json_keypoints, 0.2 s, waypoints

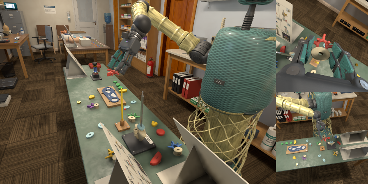R 743 -230 1104, 64 7 -76, 10 -99 0, 51. Base. Camera 1103 365 1316, -57 -70 -44, -78 62 3
{"arm": {"points": [666.0, -238.0, 1195.1, 739.5, -194.9, 1103.6, 746.6, -265.2, 1103.4]}, "base": [0.0, 0.0, 0.000]}

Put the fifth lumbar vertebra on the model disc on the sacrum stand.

{"arm": {"points": [655.1, -170.6, 1216.8, 734.9, -146.5, 1125.2, 729.7, -207.3, 1125.0]}}
